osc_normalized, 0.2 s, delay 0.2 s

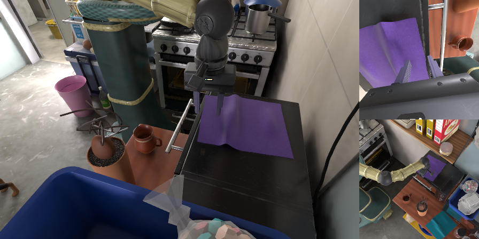R 461 -473 1057, 2 0 -100, -99 -12 -2, 43. Camera 526 -869 1409, -25 67 -70, 95 32 -3

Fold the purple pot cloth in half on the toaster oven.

[0.001, -0.001, -0.031, 0.000, 0.000, 0.000, 0.21]
